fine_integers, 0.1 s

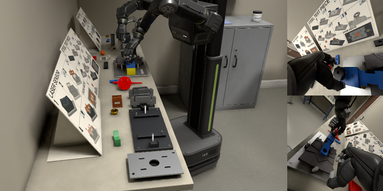R 398 -246 136, 0 -1 -100, 53 84 -1, 20, tips 13 17 90, 14 62 92, 5 37 62, -8 34 55, -18 33 50. L 457 -22 112, 0 0 -100, -96 -29 0, 54, tips 12 -6 105, 18 -72 105, 3 -73 105, -11 -73 102, -23 -74 92. Base. Camera 1083 1339 644, -41 -78 -47, -89 47 0
39830,-24631,13591,8744,30167,-96,2007,1348,1674,9017,1371,6201,9158,515,3682,6216,-824,3361,5546,-1764,3305,5003,45650,-2197,11187,25230,-18688,48,5396,1249,-603,10474,1788,-7237,10544,347,-7282,10514,-1065,-7289,10224,-2312,-7385,9177,0,0,0

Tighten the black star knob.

39829,-24611,13626,8742,30166,-84,2035,1342,1670,9016,1372,6153,9154,516,3682,6226,-829,3380,5577,-1746,3301,5001,45733,-2200,10628,27040,-16105,115,5082,1249,-903,10474,1788,-7037,10544,354,-7262,10507,-1066,-7241,10224,-2336,-7423,9144,3,6,1
